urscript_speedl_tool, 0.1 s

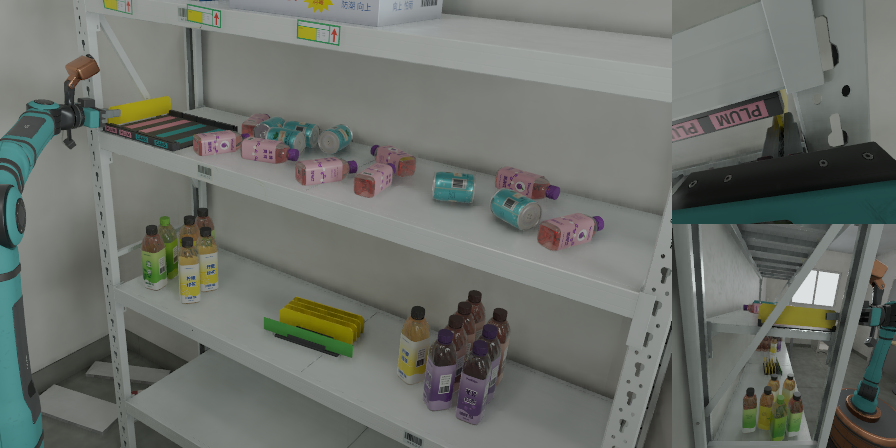R -614 486 1852, 56 10 82, -82 -5 57, 3. Base. Camera 1043, 2 40 92, 100 -5 0

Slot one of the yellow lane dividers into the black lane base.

speedl(in_tool([0.005, -0.001, 0.001, 0.00, 0.00, 0.00]), a=5)
rq_move(254)
set_base([0.000, 0.000, 0.00])
